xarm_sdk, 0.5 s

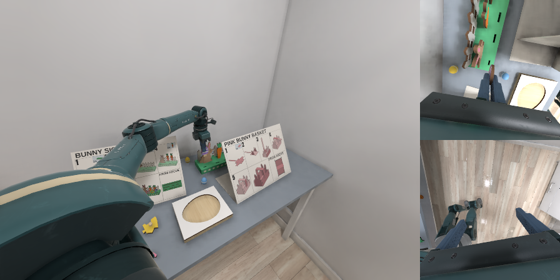R 274 -395 418, 0 0 -100, 0 -100 0, 110. L 554 509 167, 8 -3 -100, -36 -93 0, 5. Base. Head 41 30. Camera 97 60 591, 65 57 -50, 66 -75 0
right.set_servo_cartesian([274.5, -394.6, 418.1, -180.0, 0.0, 0.0])
right.set_gripper_position(850)
left.set_servo_cartesian([554.3, 509.1, 167.2, 179.8, -4.8, -21.1])
left.set_gripper_position(40)
base.move(0.0, 0.0, 0.0)
head.move(41.3, 29.9)

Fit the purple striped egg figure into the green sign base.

right.set_servo_cartesian([274.1, -394.6, 417.8, -180.0, 0.0, 0.0])
left.set_servo_cartesian([554.5, 511.1, 103.4, 179.9, -4.9, -21.1])
left.set_gripper_position(0)
base.move(-0.2, 0.1, 0.0)
head.move(41.2, 29.8)
